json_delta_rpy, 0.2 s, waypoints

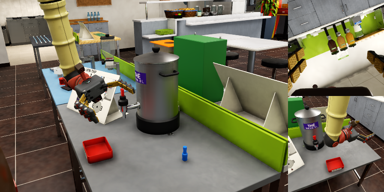R 503 -67 299, -2 -100 -8, 95 -5 31, 132. Base. Camera 125 -663 583, 59 72 -35, 76 -65 -4

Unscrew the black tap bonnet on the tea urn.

{"arm": {"position": {"x": 10.0, "y": 15.9, "z": -4.5}, "rotation": {"roll": 5.3, "pitch": -2.7, "yaw": -4.1}, "grip": 0.70}, "base": {"forward": 0.1, "left": 0.2, "turn_left": 0.0}}
